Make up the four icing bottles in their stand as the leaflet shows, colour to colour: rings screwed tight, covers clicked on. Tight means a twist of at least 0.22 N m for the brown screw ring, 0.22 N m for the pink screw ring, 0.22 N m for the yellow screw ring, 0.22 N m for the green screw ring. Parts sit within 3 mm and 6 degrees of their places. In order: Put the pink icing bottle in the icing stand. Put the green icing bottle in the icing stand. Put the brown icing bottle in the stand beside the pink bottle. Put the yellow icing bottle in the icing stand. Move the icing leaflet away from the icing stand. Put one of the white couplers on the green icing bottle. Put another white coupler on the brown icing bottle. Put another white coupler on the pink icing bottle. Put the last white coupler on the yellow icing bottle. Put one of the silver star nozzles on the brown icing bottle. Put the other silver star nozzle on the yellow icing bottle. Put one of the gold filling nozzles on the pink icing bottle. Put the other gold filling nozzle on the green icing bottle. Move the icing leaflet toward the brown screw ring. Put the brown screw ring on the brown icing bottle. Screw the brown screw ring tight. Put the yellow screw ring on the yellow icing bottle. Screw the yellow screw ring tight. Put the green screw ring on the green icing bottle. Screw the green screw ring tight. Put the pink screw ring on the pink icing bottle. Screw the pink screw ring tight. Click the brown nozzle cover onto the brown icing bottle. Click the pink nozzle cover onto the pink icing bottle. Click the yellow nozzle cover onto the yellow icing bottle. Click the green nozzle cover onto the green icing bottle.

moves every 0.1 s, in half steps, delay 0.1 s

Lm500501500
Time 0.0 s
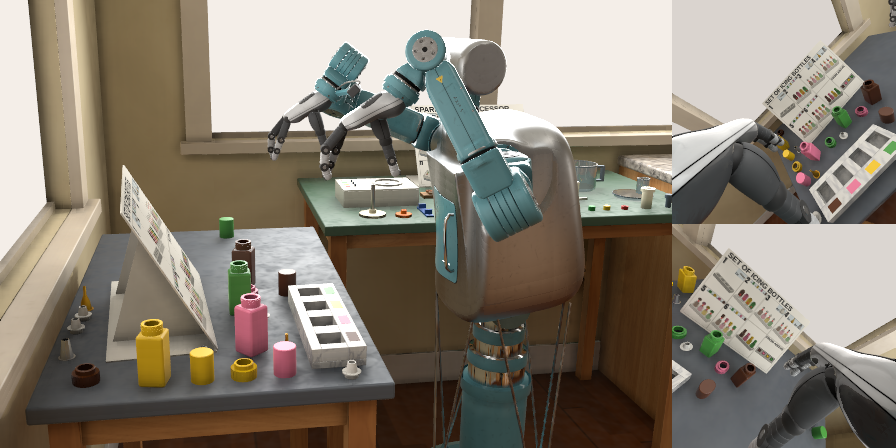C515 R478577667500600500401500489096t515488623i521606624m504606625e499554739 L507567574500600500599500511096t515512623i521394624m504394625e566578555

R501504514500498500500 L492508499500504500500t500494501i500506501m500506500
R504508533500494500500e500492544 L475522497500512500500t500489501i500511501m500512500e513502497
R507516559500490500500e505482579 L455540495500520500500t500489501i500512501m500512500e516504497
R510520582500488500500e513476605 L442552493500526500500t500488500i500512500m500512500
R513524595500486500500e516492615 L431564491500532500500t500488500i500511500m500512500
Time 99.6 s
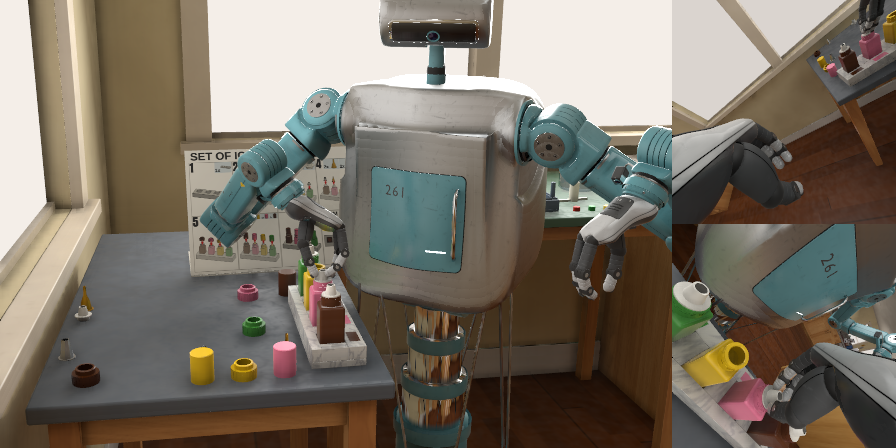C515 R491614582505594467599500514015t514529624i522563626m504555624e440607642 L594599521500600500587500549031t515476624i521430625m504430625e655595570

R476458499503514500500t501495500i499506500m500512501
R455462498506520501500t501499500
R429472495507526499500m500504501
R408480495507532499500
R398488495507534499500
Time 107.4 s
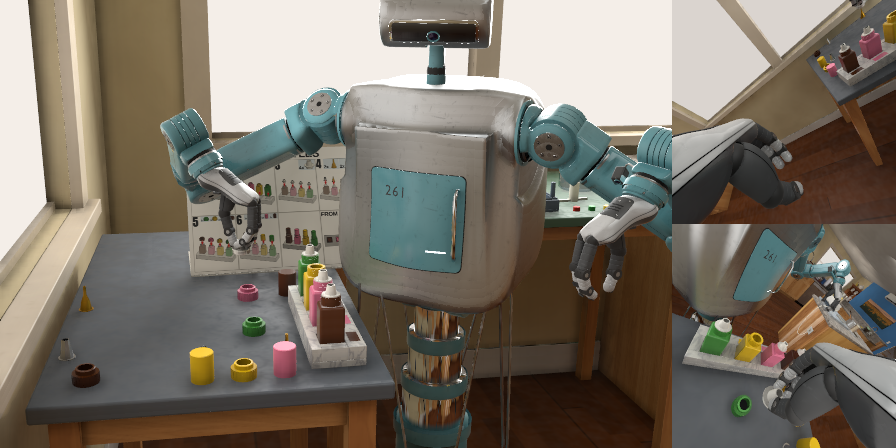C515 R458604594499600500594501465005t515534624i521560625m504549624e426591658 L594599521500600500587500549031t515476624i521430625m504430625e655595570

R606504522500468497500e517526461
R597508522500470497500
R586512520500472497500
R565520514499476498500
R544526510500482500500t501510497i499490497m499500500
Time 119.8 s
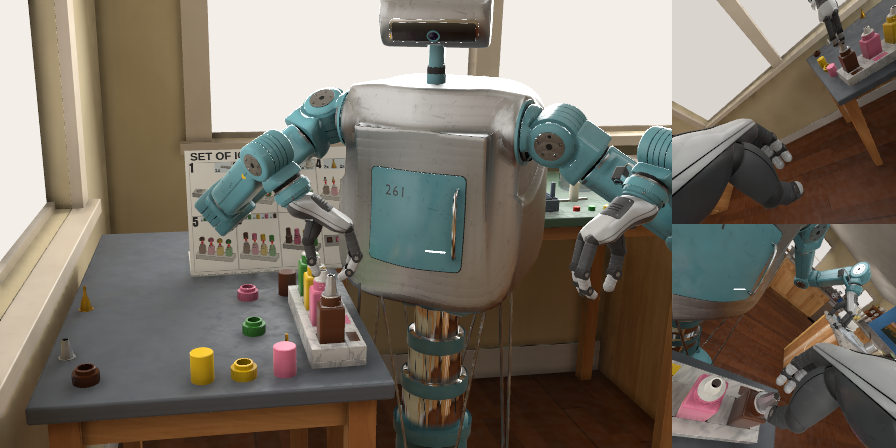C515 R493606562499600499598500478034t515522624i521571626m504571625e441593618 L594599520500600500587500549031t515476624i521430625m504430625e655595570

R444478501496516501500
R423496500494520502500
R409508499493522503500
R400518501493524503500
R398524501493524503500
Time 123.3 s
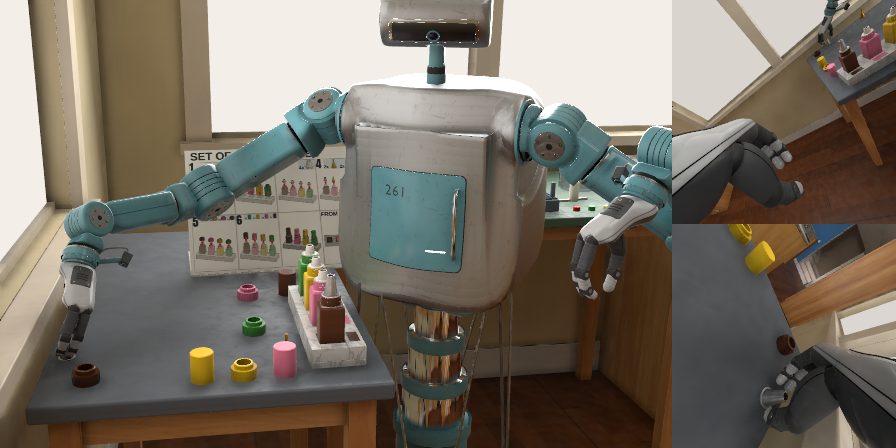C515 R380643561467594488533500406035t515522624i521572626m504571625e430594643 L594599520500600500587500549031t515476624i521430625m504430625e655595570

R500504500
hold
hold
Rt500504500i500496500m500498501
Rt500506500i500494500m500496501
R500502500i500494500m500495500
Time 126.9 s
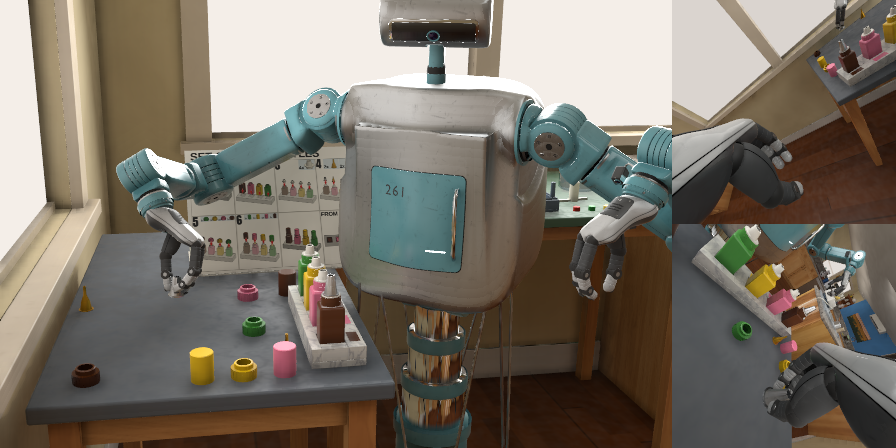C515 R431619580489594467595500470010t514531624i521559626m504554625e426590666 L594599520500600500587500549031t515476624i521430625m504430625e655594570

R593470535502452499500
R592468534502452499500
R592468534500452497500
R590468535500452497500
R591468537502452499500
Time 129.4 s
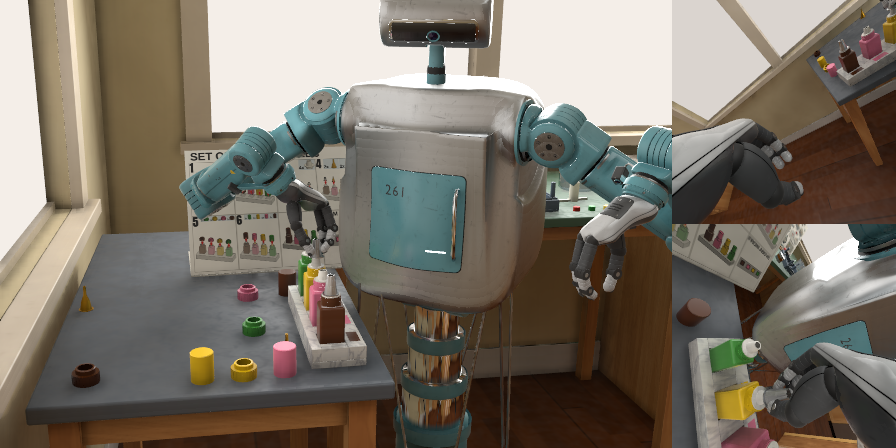C515 R488611601522594474577499563011t515531624i521560626m504554625e429595650 L594599520500600500587500549031t515476624i521430625m504430625e655595570

R500510500
R500510500
R500512500
R500512500
R500510500
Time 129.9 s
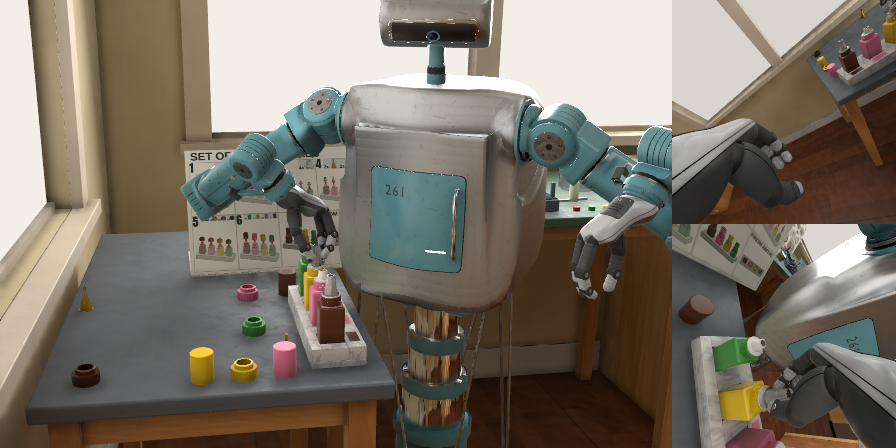C515 R488614601522594474577499563010t515531624i521560626m504554625e430596651 L594599521500600500587500549031t515476624i521430625m504430625e655595570

hold
hold
Rt502509497i500492497m500499500
R500502500500502500500t501503499i500497499
Rt500499500i500501500m500501500
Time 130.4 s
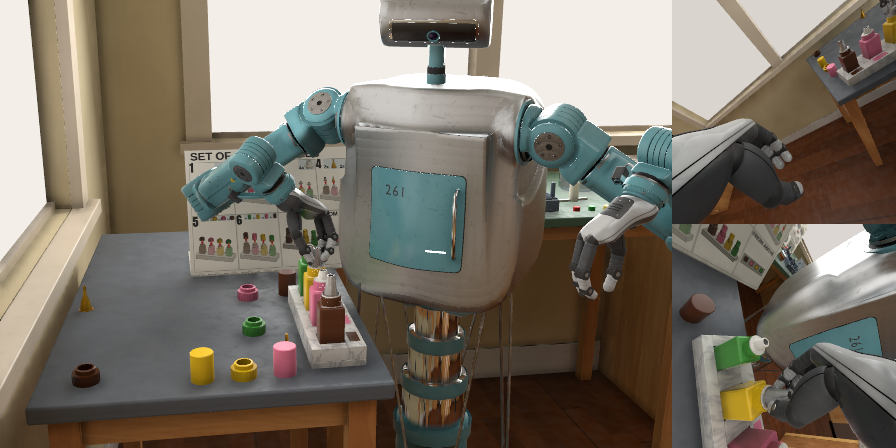C515 R488614601523594474578499563012t515530624i522560626m504554625e430596651 L594599520500600500587500549031t515476624i521430625m504430625e655595570

R500502500500502500500t500499500m500502500
Rt500499500i500502500m500503500
R500494500t500498500i500502500m500503500
R500476500t500495500i500507500m500507500
R500456500500502500500t501490500i500511500m500512500
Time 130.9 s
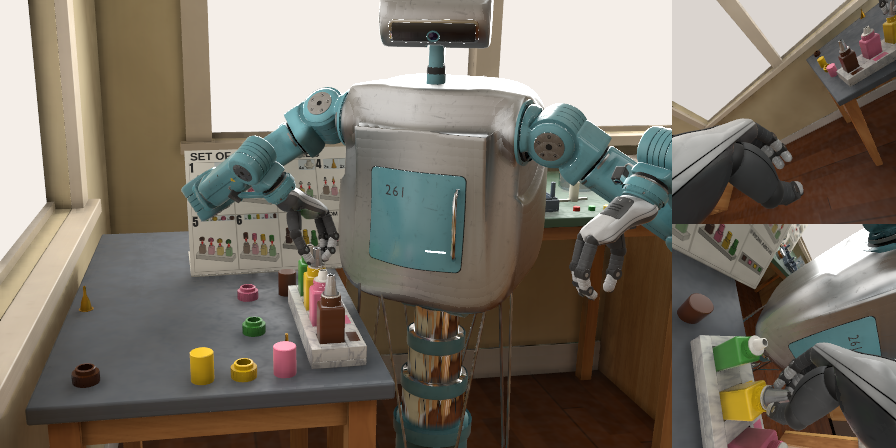C515 R488612601522594473578499562019t514527624i521564626m504559625e429596651 L594599521500600500587500549031t515476624i521430625m504430625e655595570

R494444505500508500500t501493500i500508499m500513500
R486442514500516500500t501498500
R471450531500524500500t500501500
R454460548500530500500
R441476558500532500500
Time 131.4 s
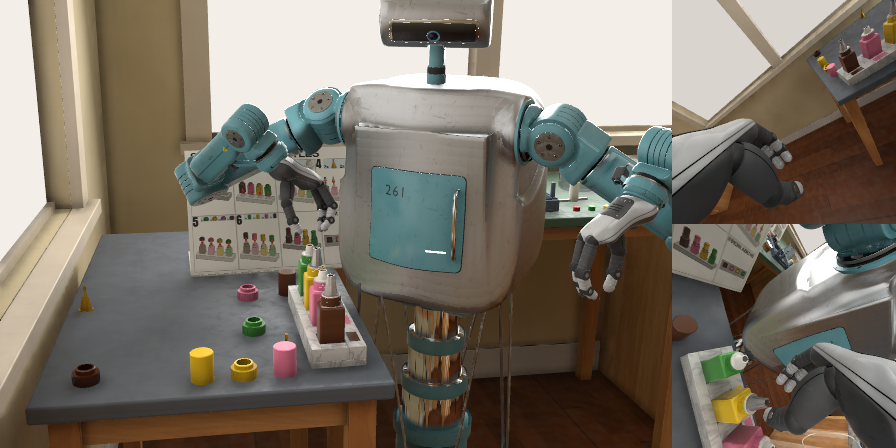C515 R481599607517594470588500547035t515522624i522572625m504572625e424586660 L594599520500600500587500549031t515476624i521430625m504430625e655595570

R437488562500532500500
R449494549500524500500
R469498528501514502500
R479502515500510500500e510448551
R479502512500508500500e510468538
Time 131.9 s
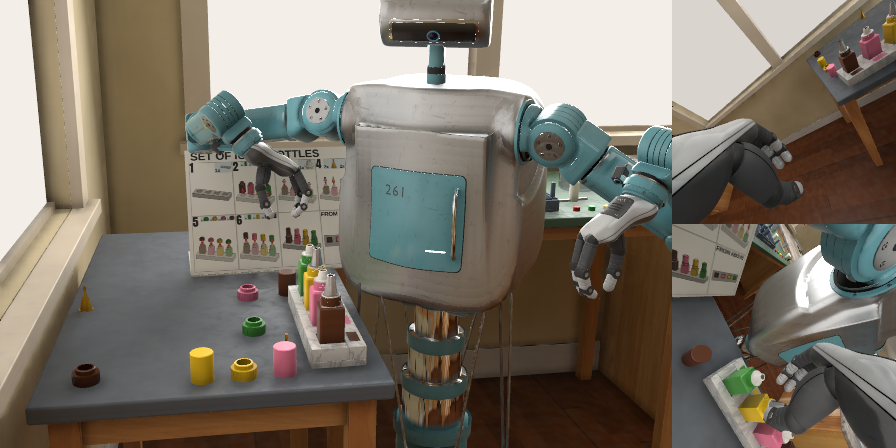C515 R470597618510594467596500529035t515522624i522572625m504572625e424566689 L594599520500600500587500549031t515476624i521430625m504430625e655595570

R481500515500508500500e513508523
R481500515500508500500e517550515
R480502514500510500500e520560509
R477504516501510502500
R454506522501518502500
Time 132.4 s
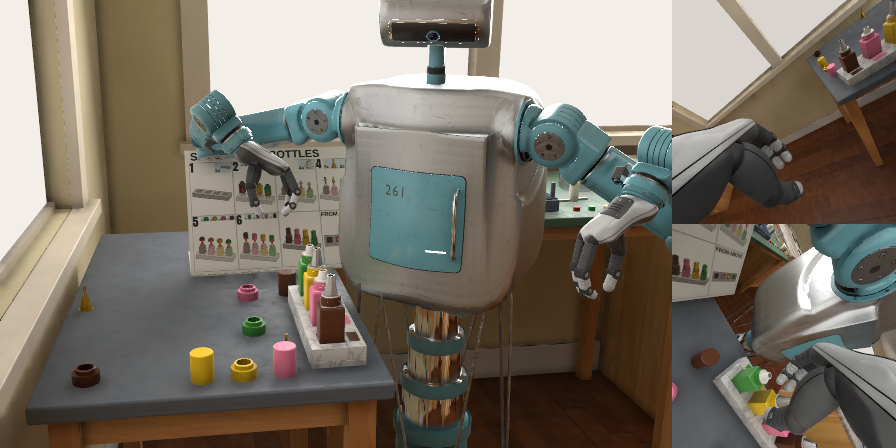C515 R464597622508594466598500521035t515522624i522572625m504572625e429577694 L594599521500600500587500549031t515476624i521430625m504430625e655595570

R426510529501530502500
R409518527502536499500e544550532
R404524521502538499500e531510539
R401526508501538502500e517494527
R399528497501538504500e506496511
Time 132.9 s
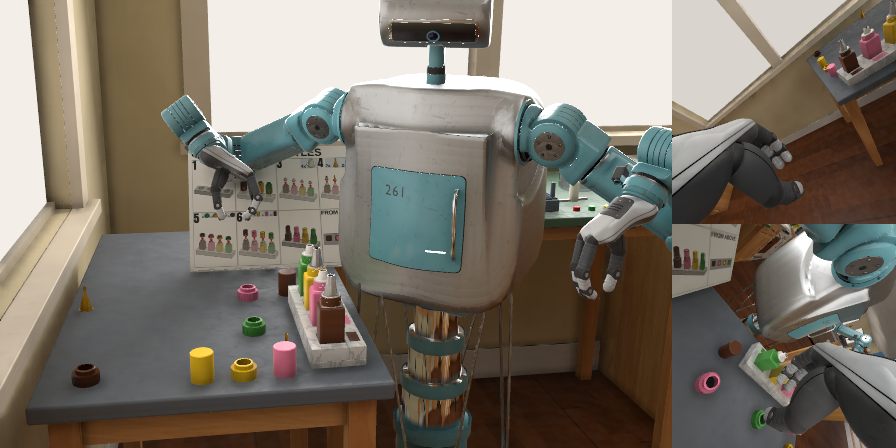C515 R441602627498594465599499489035t515522624i522572625m504572625e438587701 L594599521500600500587500549031t515476624i521430625m504430625e655595570

R400530488500538503500
R399532484501538502500
R398532482501538502500
R397532481500540503500
R398532479500540503500
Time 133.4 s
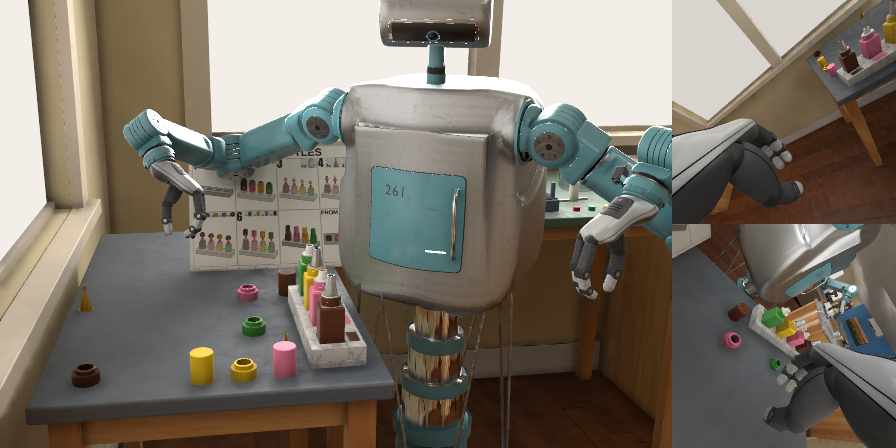C515 R413611624486594469590499456035t515522624i522572625m504572625e436585700 L594599521500600500587500549031t515476624i521430625m504430625e655595570

R398532479500540503500
R398532479500540503500
R398532479500540503500
R400534481500538503500
R404536483501538504500
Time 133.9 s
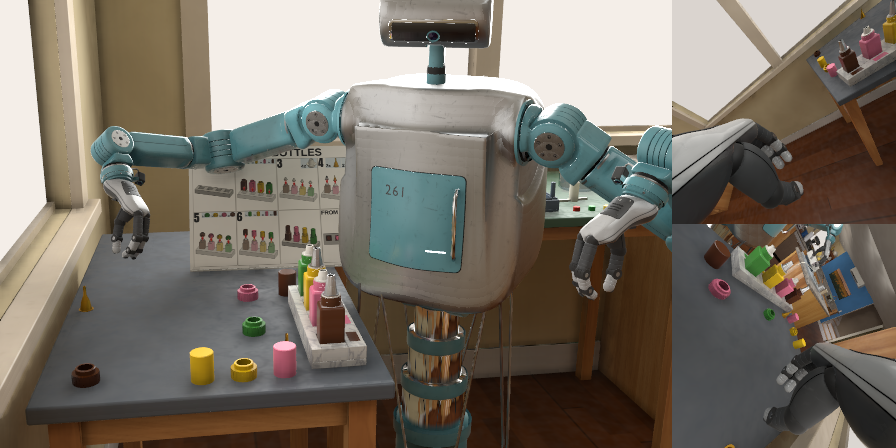C515 R386620619476594476568499427035t515522624i522572625m504572625e430581693 L594599521500600500587500549031t515476624i521430625m504430625e655595570

R418538484501534504500
R435536486500528503500
R457534491500520503500
R478530495500512503500
R493520498
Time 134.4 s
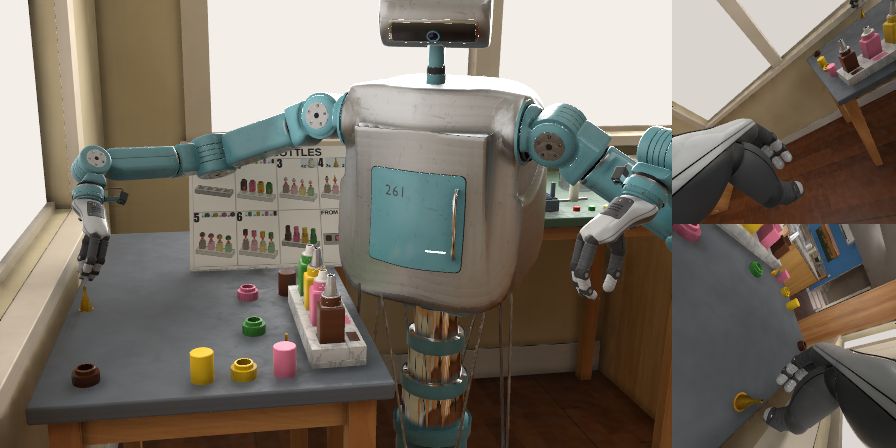C515 R372629617470594483550500414035t515522624i522572625m504572625e427583685 L594599520500600500587500549031t515476624i521430625m504430625e655595570

R497506500500502500500
R499500498500502500500
hold
hold
hold
Re497486505
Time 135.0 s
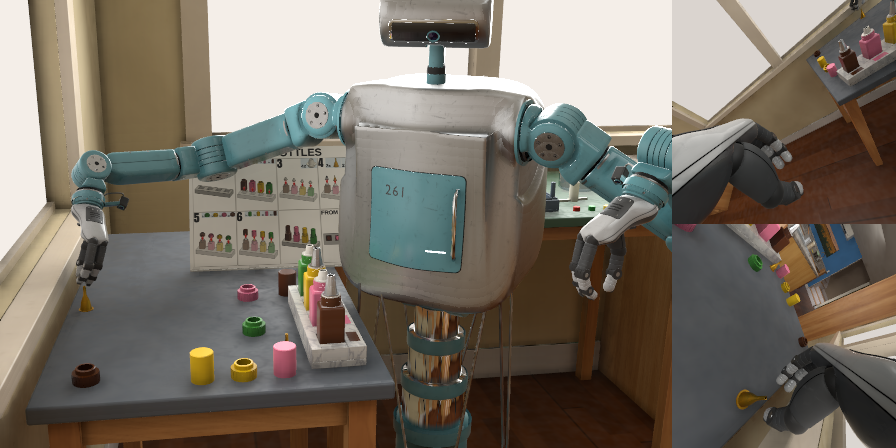C515 R371630617470594483549500413035t515522624i522572625m504572625e428583685 L594599521500600500587500549031t515476624i521430625m504430625e655595570

Re492470509
Re489458512
Re489460509
Re492464506
Re491470502
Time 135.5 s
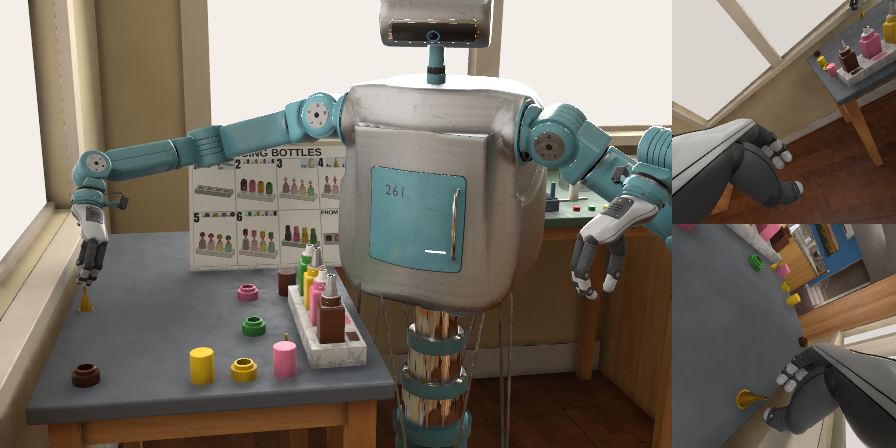C515 R371630617470594483549500413035t515522624i522572625m504572625e425574687 L594599521500600500587500549031t515476624i521430625m504430625e655595570

hold
hold
hold
hold
R498520504
R498540507
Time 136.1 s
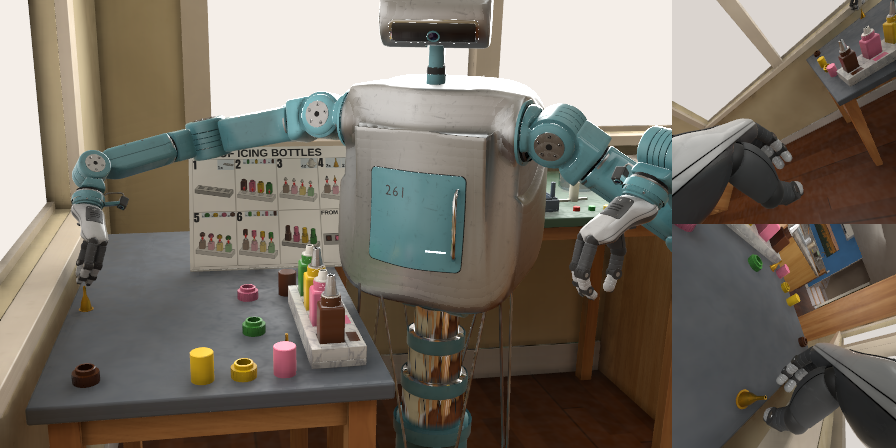C515 R371630617470594483549500413035t515522624i522572625m504572625e425573687 L594599521500600500587500549031t515476624i521430625m504430625e655595570

R499550506
R500550500
R500542500
R500528500
R500514500
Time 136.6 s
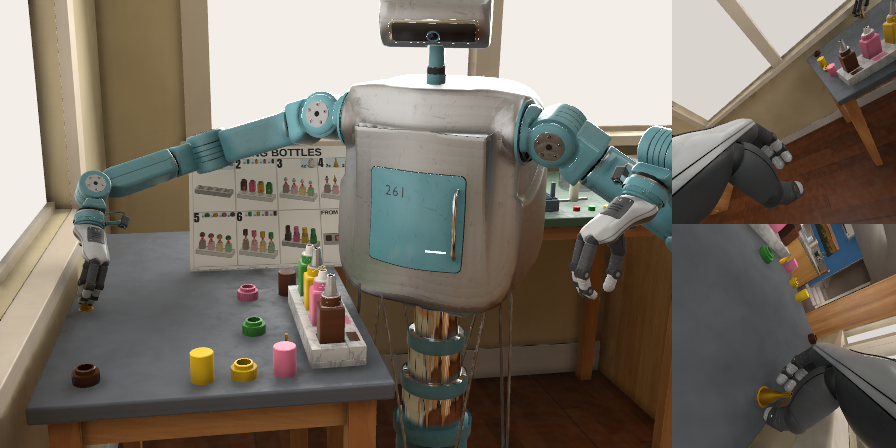C515 R371642617470594483549500413035t515522624i522572625m504572625e426580685 L594599520500600500587500549031t515476624i521430625m504430625e655595570

hold
hold
hold
R500502500t500505500i500496500m500495500
hold
R500504500t500505500m500495500
